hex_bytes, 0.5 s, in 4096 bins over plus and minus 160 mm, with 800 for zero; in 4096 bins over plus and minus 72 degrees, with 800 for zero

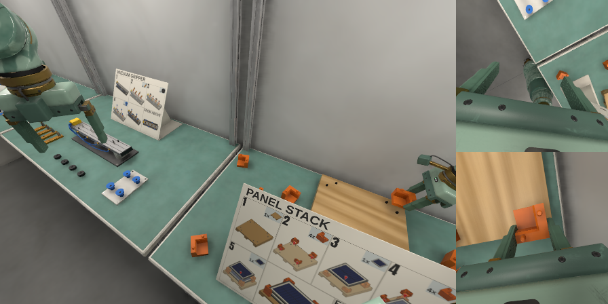R 592 522 351, -24 96 16, 51 -1 86, 49. L -345 255 324, 0 100 0, 96 0 26, 110. Base. Camera 618, 0 66 75, 100 0 0

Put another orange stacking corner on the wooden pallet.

7E67FF9AA810804814A41800800800800800800000800800800
